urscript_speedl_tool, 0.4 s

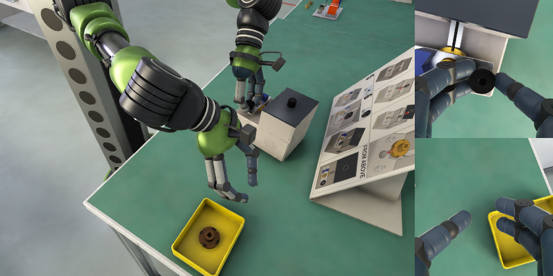R 69 391 237, 43 80 -42, -68 -3 -73, 24, tips 0 -21 145, 12 20 146, -12 20 146. L 108 407 492, 15 98 -12, -56 -2 -83, 18, tips 0 18 145, 12 -17 146, -12 -18 146. Base. Camera 522, 0 74 67, 100 0 0

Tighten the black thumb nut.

speedl(in_tool([0.000, 0.000, 0.000, 0.00, 0.00, 0.00]), a=5) # right
rq_move(207) # right
set_thumb([0.000, 0.000, 0.000]) # right
set_index([0.000, 0.000, 0.000]) # right
set_middle([0.000, 0.000, 0.000]) # right
speedl(in_tool([-0.005, -0.001, 0.000, -0.01, 0.00, 1.98]), a=5) # left
rq_move(250) # left
set_thumb([0.000, -0.003, 0.000]) # left
set_index([0.000, 0.004, -0.001]) # left
set_middle([0.000, 0.003, -0.001]) # left
set_base([0.000, 0.000, 0.000])
